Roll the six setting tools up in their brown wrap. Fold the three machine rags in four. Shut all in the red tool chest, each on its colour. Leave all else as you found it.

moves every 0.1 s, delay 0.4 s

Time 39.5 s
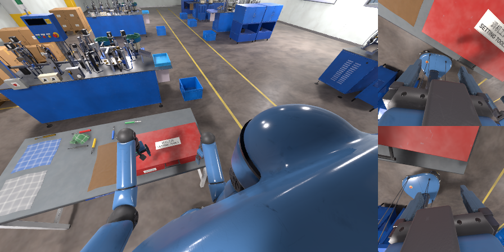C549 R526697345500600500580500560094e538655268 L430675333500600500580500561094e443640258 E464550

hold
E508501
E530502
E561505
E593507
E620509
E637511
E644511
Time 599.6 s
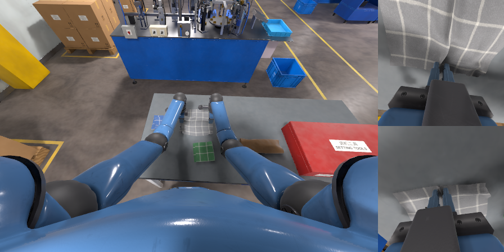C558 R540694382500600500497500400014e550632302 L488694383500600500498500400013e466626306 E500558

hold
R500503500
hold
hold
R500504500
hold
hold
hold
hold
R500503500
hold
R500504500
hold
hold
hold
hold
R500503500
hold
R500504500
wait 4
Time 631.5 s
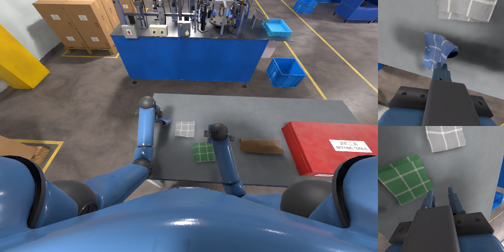C558 R534669338502591541508459591036e556652246 L450675371501597522494522403003e448644282 E500558

R499510481506498499497 L498482492503498499500
R499511483505498500500 L498484493503499499500
R499509487504498500500 L498487494502499500500
R499507491503499500507 L499491496502499500500
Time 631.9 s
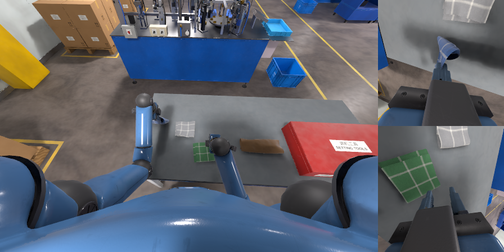C558 R535672329501586551503449586042e562651230 L449666370501596528496528404003e448644281 E500558

L500496498501500500500
R500501499
hold
hold
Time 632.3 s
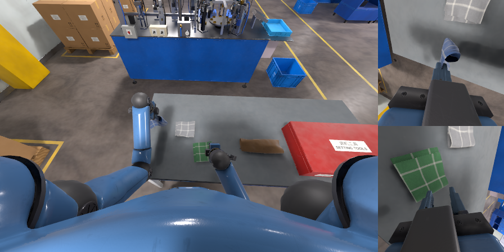C558 R534677322500582557500443582042e570647219 L448659367501595532498532405003e448645280 E500558

hold
hold
hold
hold
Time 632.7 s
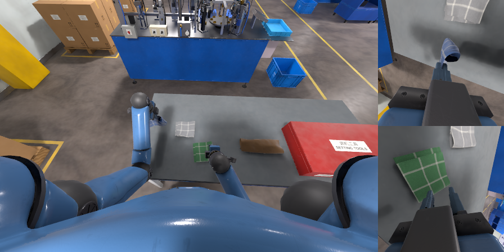C558 R534678320500581558500442581039e571646217 L448658366501595532498532405003e448645279 E500558

hold
hold
hold
hold
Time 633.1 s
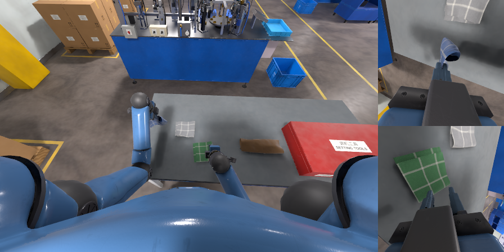C558 R534678320500581558500442581039e571646217 L448658366501595532498532405003e448645279 E500558

hold
hold
hold
hold
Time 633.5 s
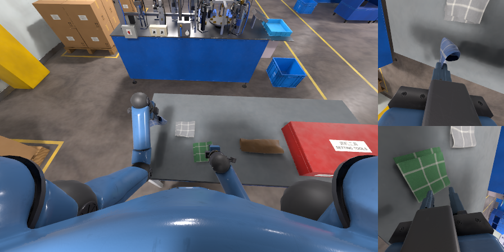C558 R534678320500581558500442581039e571646217 L448658366501595532498532405003e448645279 E500558

hold
hold
hold
L500499500
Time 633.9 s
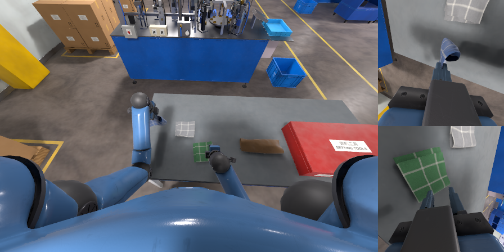C558 R534678320500581558500442581039e571646217 L448658366501595532498532405003e448645279 E500558

R500496500e501495500 L500495500e500496500
R500488500e501488500 L500488500e500488500
R500480500e500482500 L500480500e500482500
R500475499e500480501 L500475499e500479502
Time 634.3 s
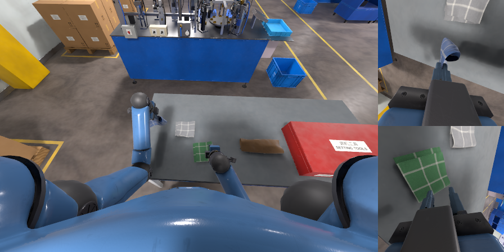C558 R534678320500581558500442581039e571646217 L448658366501595532498532405003e448645279 E500558

R500475499e500480501 L500475499e500479502
R500479500e500480500 L500479500e500480501
R500481500e500480500 L500481500e500480500
R500481500e500480500 L500481500e500480500
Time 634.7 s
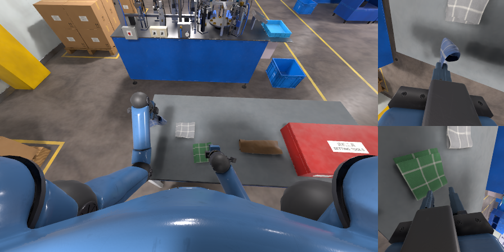C558 R534677320500581558500442581039e571646217 L448658366501595532498532405003e448645279 E500558

R500480500e500480500 L500480500e500480500
R500484500e501480499 L500483500e500481498
R500491500e501484499 L500491500e500486496
hold
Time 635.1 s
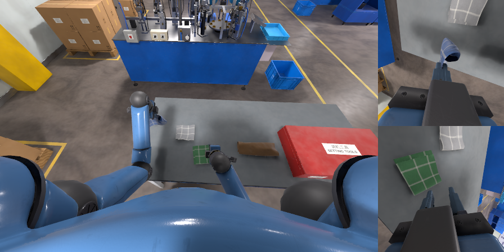C558 R534676320500581558500442581039e571646217 L448657366501595532498532405003e448645280 E500558

hold
hold
hold
hold
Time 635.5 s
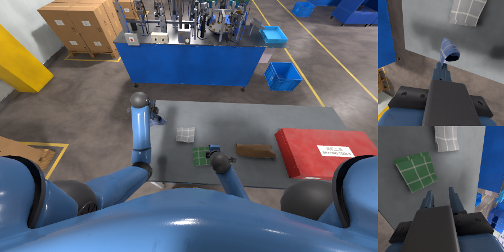C558 R534678320500581558500442581039e571646217 L448658366501595532498532405003e448645279 E500558

hold
B500498500
B499495500
B498492500
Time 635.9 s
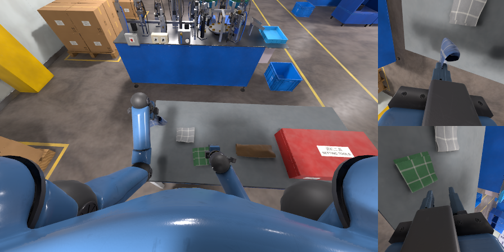C558 R534678320500581558500442581039e571646217 L448659366501595532498532405003e448645279 E500558

B497489500
B496485500
B496481499
B495477499
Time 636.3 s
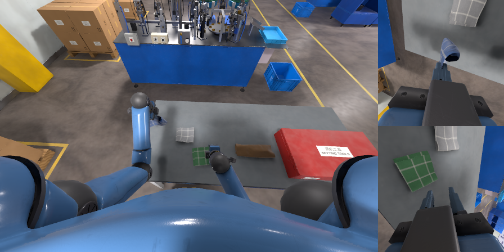C558 R535678320500581558500442581039e571646217 L448659366501595532498532405003e448645279 E500558

L501499500 B494474500
B493472500
B493469499
B492466499
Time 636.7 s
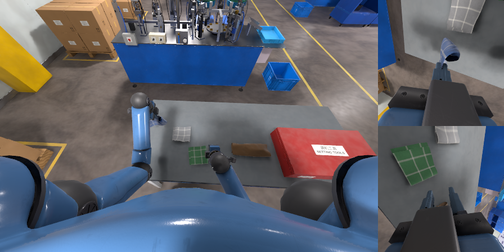C558 R534678320500581558500442581039e570646218 L448658366501595532498532405003e447645279 E500558

B492463499
B491460499
B490458499
B490456499
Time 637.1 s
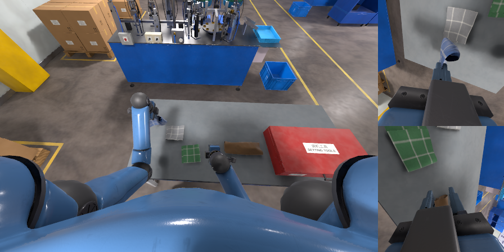C558 R534678320500581558500442581039e570646218 L448658366501595532498532405003e446645279 E500558

B490454499
B489452499
B488451499
B488449499
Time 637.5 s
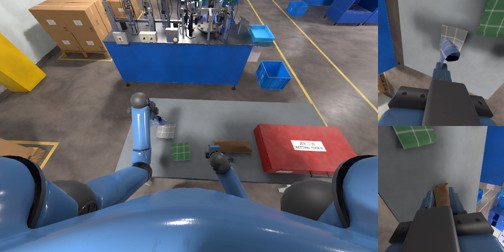C558 R534678320500581558500442581039e569646218 L448658366501595532498532405003e445645279 E500558

B488448499
B488446499
B488446499
B487445499
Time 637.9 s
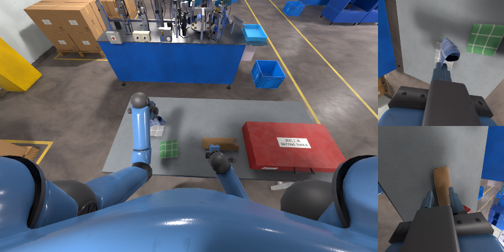C558 R534678320500581558500442581039e569646218 L448658366501595532498532405003e445645280 E500558

B487445499
B487445499
B488445499
B488445499
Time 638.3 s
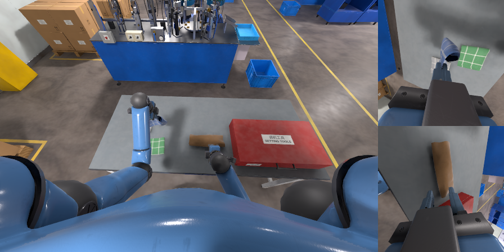C558 R534678320500581558500442581039e568646218 L448658366501595532498532405003e445645280 E500558

B487446499
L500500500 B487447499
B488448499
B489449499
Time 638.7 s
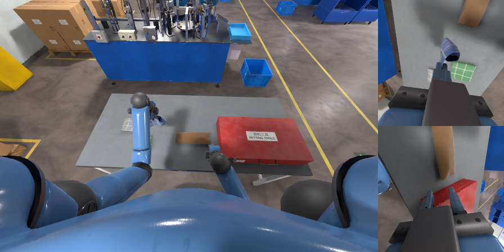C558 R534678321500581558500442581039e568646218 L448658366501595532498532405003e445645280 E500558

B489451499
B489453499
B489455499
B490456499
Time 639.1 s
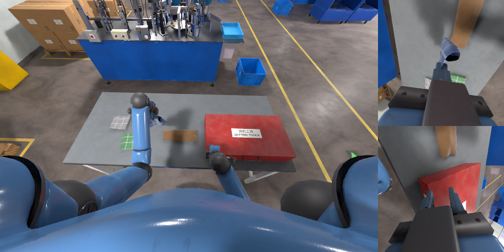C558 R534678320500581558500442581039e568646218 L448658366501595532498532405003e445645280 E500558

B491458499
B491461499
B491464500
B492467500
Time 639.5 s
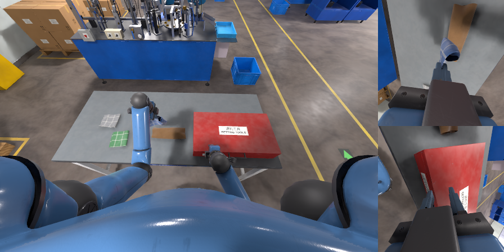C558 R534678320500581558500442581039e568646218 L448658366501595532498532405003e445645279 E500558

B493470499
B494473499
B495475500
B495479500
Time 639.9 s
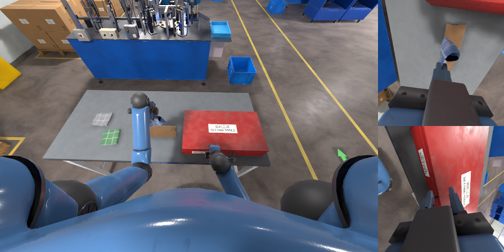C558 R534678320500581558500442581039e569646218 L448658366501595532498532405003e445645279 E500558

B496482499
B497485499
B497489500
B498493500
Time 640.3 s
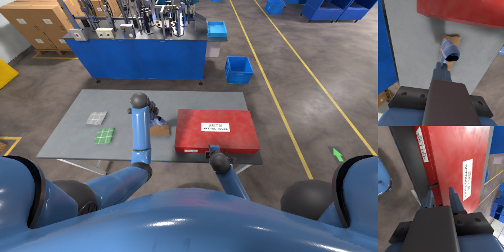C558 R534678320500581558500442581039e570646218 L448658366501595532498532405003e446645279 E500558

hold
hold
hold
hold
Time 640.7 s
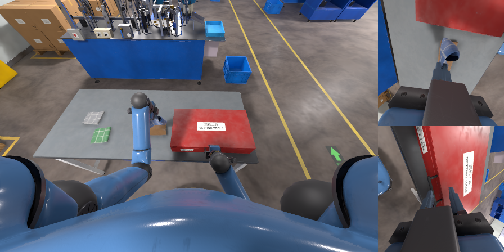C558 R534678320500581558500442581039e570646217 L448658366501595532498532405003e447645279 E500558

hold
hold
hold
hold
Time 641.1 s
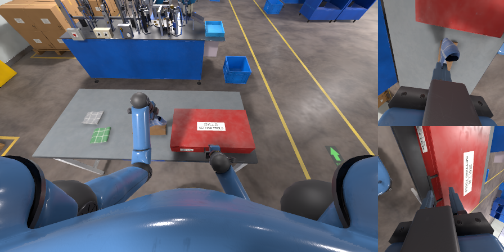C558 R534678320500581558500442581039e572646217 L448658366501595532498532405003e448645279 E500558

hold
R503505496502500500503 L494500501
R508510491504501500493 L489500502
R511514489506501500500 L485499502
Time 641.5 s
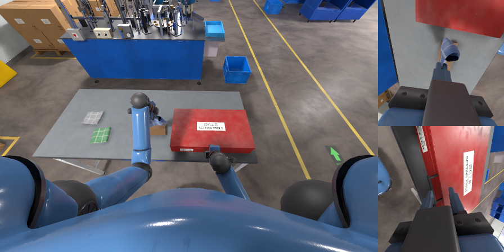C558 R534678320500581558500442581039e571646217 L448658366501595532498532405003e447645279 E500558

R511516489508501499493 L482498503
R510514491508501499500 L480499504
R507512495507501500493 L479500505
R503511500505501500495 L478500506
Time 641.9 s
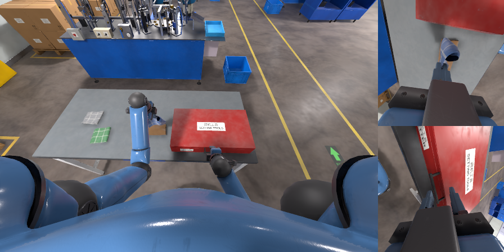C558 R537681318500579562500438579042e574644213 L445659366501595532498532405003e447645279 E500558

R501510503 L479500505
R500508505 L480500505
R501506507 L482499505
R501505507 L487499504
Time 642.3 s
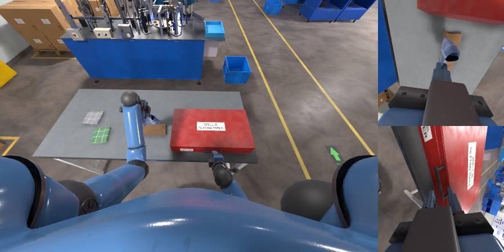C558 R540687315502572570501430572035e579640206 L436658369501595532498532405003e444644281 E500558

R500503506 L490500502
L495500501
hold
L500499500
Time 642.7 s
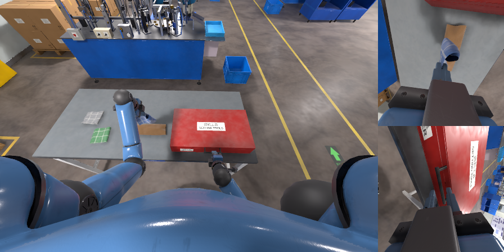C558 R541691318502571571501429571027e578640206 L427658371501595532498532405003e440643283 E500558

hold
hold
hold
hold
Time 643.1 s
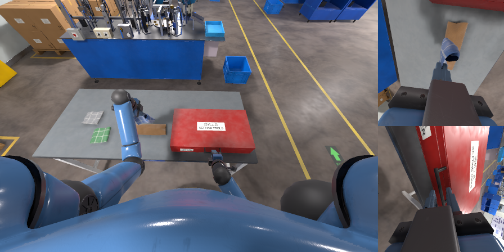C558 R541691319502571571501429571027e576641207 L426658371501595532498532405003e439643284 E500558

hold
hold
hold
hold
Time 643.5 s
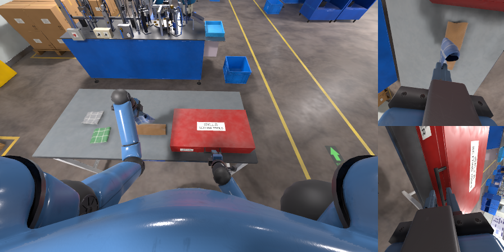C558 R541691319502571571501429571027e576641207 L425658371501595532498532405003e439643284 E500558

R500500501
R500502502
R501504503500500500503
R501504503
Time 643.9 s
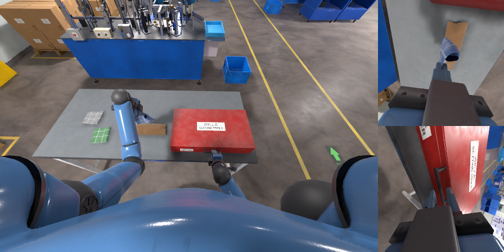C558 R540691319502571571501429571027e576641207 L425658371501595532498532405003e439643284 E500558

R500504503
R500504504
R500504504500500500495
R500504504
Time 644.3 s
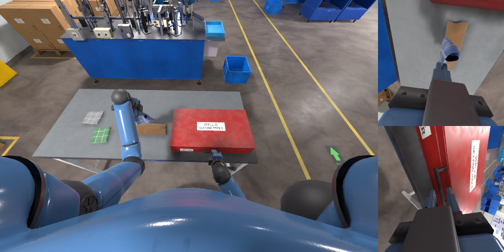C558 R541693320502571571501429571027e575641207 L425658371501595532498532405003e439643284 E500558

R500504504
R501504503500500500505
R501504503
R500504503
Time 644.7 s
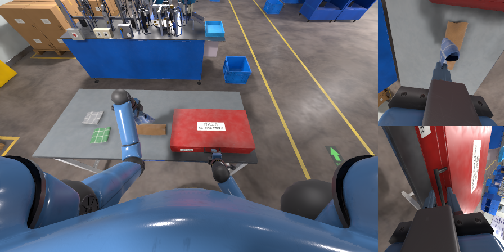C558 R541695322502571571501429571030e574642209 L425658371501595532498532405003e439643284 E500558

R500503503
hold
hold
hold
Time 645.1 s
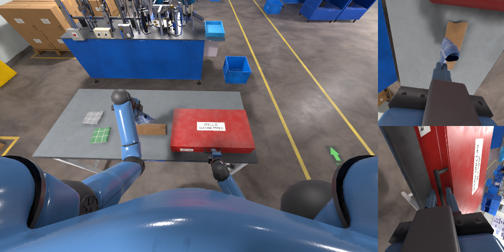C558 R541697323502571571501429571025e572643209 L425658371501595532498532405003e439643284 E500558

hold
R500500500500500500493
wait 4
R500499500501500500493
hold
R500500499500500500496
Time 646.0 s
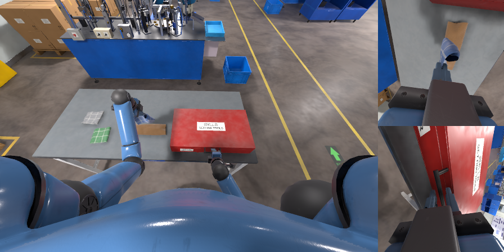C558 R541697324502571571501429571025e572643210 L425658371501595532498532405003e439643284 E500558

hold
hold
hold
R500500500500500500497
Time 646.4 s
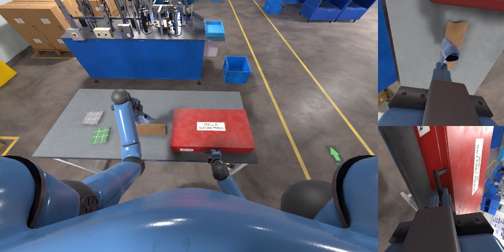C558 R541697324502570571501429570011e572643210 L425658371501595532498532405003e439643284 E500558

hold
R500500500500500500497
R500500500500500500497
R500499500500500500497
R500496499499500500497
R500493499
R500488499
R500486500501500501500
R500484499
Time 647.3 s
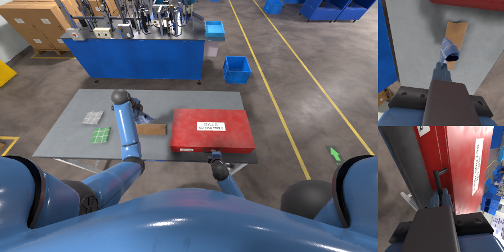C558 R541697324502571571501429571010e572643210 L425658371501595532498532405003e439643284 E500558

R500484499
R500485499
R501485499
R501485499
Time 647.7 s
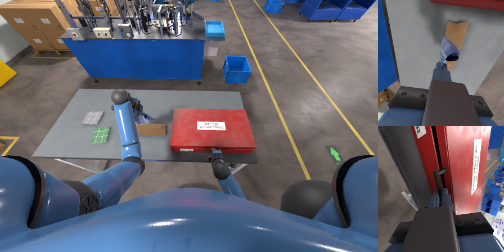C558 R541693324501571570501430571010e572643209 L425658371501595532498532405003e439642284 E500558

R501485499
R501486500
R501486500
R501486500
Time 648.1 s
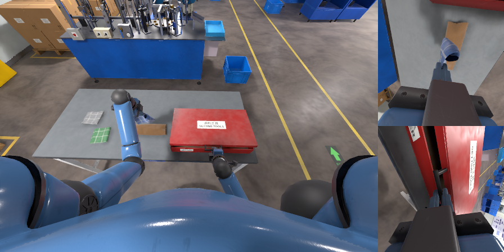C558 R541687324501571570501430571010e571643209 L425658371501595532498532405003e439642283 E500558

R501488500
R500491500
R500493499
hold
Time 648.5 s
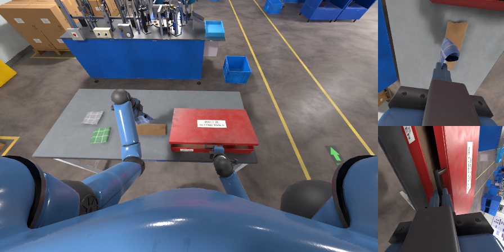C558 R541682325501571570501430571010e571644210 L425658371501595532498532405003e439642284 E500558

R500496498
hold
hold
R501491499
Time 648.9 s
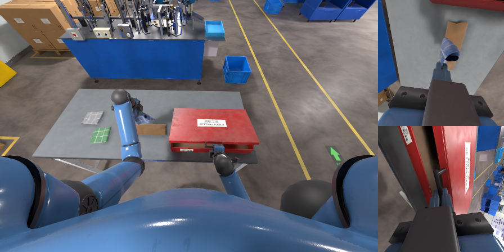C558 R541679326501571570501430571010e570644210 L425658371501595532498532405003e439643284 E500558

R501483501502501500500
R501476502
R501472504502501500500
R502471506502501500500
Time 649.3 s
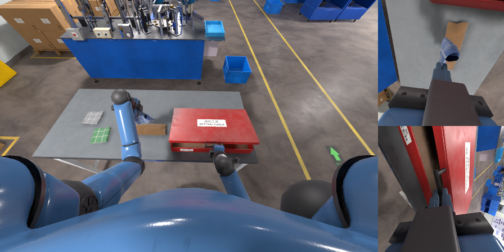C558 R541679326501571570501430571010e570644210 L425658371501595532498532405003e439642284 E500558

R502471507502501500500
R502472508502501500500
R502473509502501500497
R502473510
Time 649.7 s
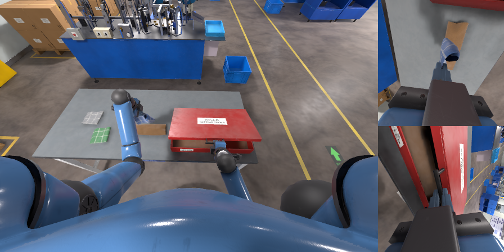C558 R541669328501570571501429570010e569645212 L425659371501595532498532405003e439642283 E500558

R502473511502501500500
R502474512502501500497
R502474513502501500500
R503474514
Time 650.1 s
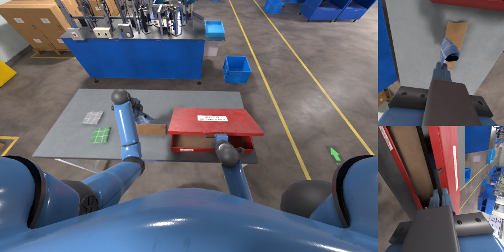C558 R541658333501569572501428569010e565648219 L426658371501595532498532405003e439642283 E500558

R503475515502501500500
R503475515
R503475516502501500500
R503476517
